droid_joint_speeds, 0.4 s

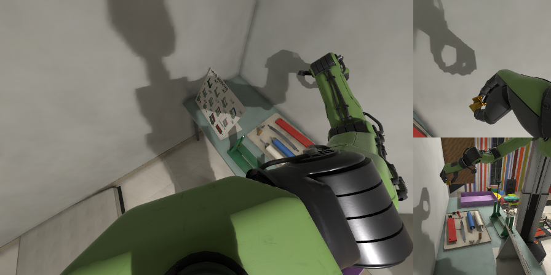R joints 16 59 73 -82 42, 404 -723 427, -36 -41 -84, 44 -87 23, 22, tips 15 29 124, 21 66 126, 4 66 125, -13 62 121. Torso joints 935. Base. Camera 110 -19 909, 42 -13 -90, -29 -96 0

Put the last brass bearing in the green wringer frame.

[-0.73, 0.07, 0.63, 0.41, -0.17, 0.92, 0.000, 0.000, 0.000, 0.000, 0.000, 0.000, 0.000, 0.000, 0.000, 0.000, 0.000, 0.000, 0.000, 0.000, 0.000, 0.000]
